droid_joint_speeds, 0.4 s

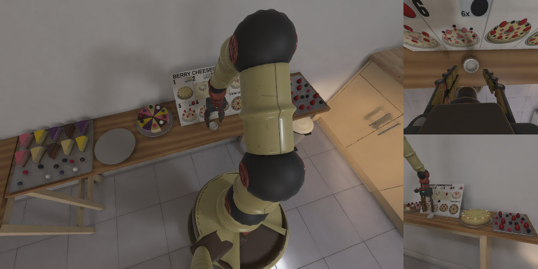R joints 21 6 37 105 0 32 -8, 465 -169 71, 0 0 -100, -22 -98 0, 65. Torso joints 250. Base. Camera 34 157 865, 43 -24 -87, -49 -87 0

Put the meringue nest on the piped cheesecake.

[0.02, 0.17, 0.08, -0.09, 0.04, -0.17, -0.05, 0.61, 0.000, 0.000, 0.000, 0.000]
